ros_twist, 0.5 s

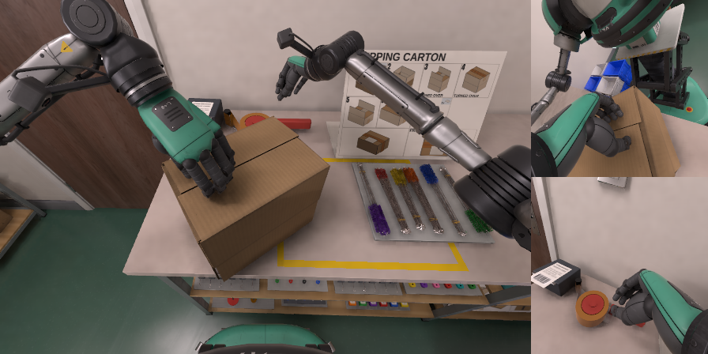R 681 -42 1007, 15 41 -90, 98 3 17, 7, tips 15 36 125, 21 58 125, 4 58 126, -13 59 122, -28 60 110. L 347 111 1041, 7 -3 -100, 65 76 2, 40, tips 15 -21 124, 21 -74 125, 4 -76 125, -13 -77 121, -28 -79 109. Base. Head 0 45. Camera 120 0 1323, 64 0 -77, 0 -100 0

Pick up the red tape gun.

right_twist: {linear: {x: 0.001, y: 0.001, z: -0.045}, angular: {x: 0.00, y: 0.00, z: 0.00}}
right_gripper: {position: 0.007}
right_thumb: {thumb_x: 0.000, thumb_y: 0.000, thumb_z: 0.000}
right_index: {index_x: 0.000, index_y: 0.000, index_z: 0.000}
right_middle: {middle_x: 0.000, middle_y: 0.000, middle_z: 0.000}
right_ring: {ring_x: 0.000, ring_y: 0.000, ring_z: 0.000}
right_little: {little_x: 0.000, little_y: 0.000, little_z: 0.000}
left_twist: {linear: {x: 0.000, y: 0.000, z: -0.003}, angular: {x: 0.00, y: 0.00, z: 0.00}}
left_gripper: {position: 0.042}
left_thumb: {thumb_x: 0.000, thumb_y: 0.000, thumb_z: 0.000}
left_index: {index_x: 0.000, index_y: 0.000, index_z: 0.000}
left_middle: {middle_x: 0.000, middle_y: 0.000, middle_z: 0.000}
left_ring: {ring_x: 0.000, ring_y: 0.000, ring_z: 0.000}
left_little: {little_x: 0.000, little_y: 0.000, little_z: 0.000}
cmd_vel: {linear: {x: 0.000, y: 0.000}, angular: {z: 0.000}}
head: {pan: 0.00, tilt: 0.00}
